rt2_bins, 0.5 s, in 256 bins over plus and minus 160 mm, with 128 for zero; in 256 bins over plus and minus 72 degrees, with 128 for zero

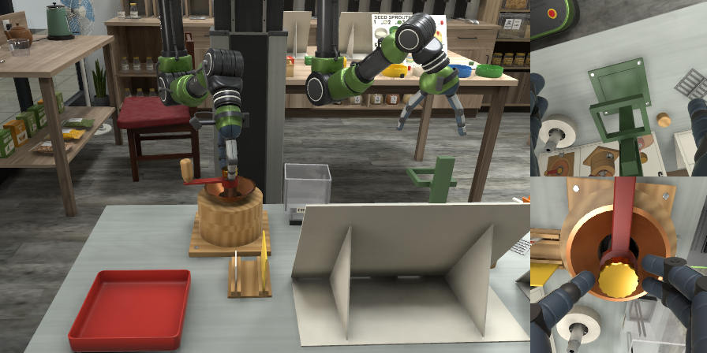R 459 -57 921, 0 0 -100, -99 -15 0, 42, tips 0 -31 145, 12 29 146, -12 29 147. L 365 448 990, 0 0 -100, 36 93 0, 126, tips 0 75 145, 12 -74 147, -12 -74 147. Base. Camera 1419 -36 1356, -90 6 -43, 6 100 1

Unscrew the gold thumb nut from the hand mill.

0 128 128 128 128 128 52 169 128 128 128 128 128 128 128 128 128 128 128 128 128 128 128 0 128 128 128 128 128 128 128 128 128 128 128 128
